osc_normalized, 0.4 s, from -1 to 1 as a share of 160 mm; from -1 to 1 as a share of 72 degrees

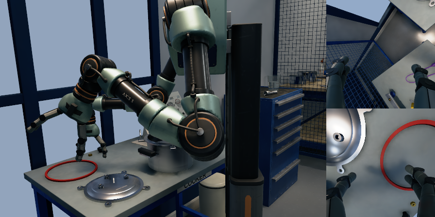R 531 -217 94, 0 0 -100, 99 -17 0, 103, tips 0 -61 146, 12 59 147, -12 59 147. L 435 284 319, 58 0 -81, -81 0 -58, 126, tips 0 75 145, 12 -74 147, -12 -74 147. Base. Camera 58 1005 556, 11 -97 -20, -99 -10 -4

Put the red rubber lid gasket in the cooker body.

[-0.007, 0.013, -0.206, 0.000, 0.001, 0.003, -0.20, 0.000, 0.049, 0.001, 0.000, -0.089, -0.032, 0.000, -0.086, -0.026, -0.002, 0.002, 0.000, 0.000, 0.000, 0.000, -1.00, 0.000, 0.000, 0.000, 0.000, 0.000, 0.000, 0.000, 0.000, 0.000, 0.000, 0.000, 0.000]
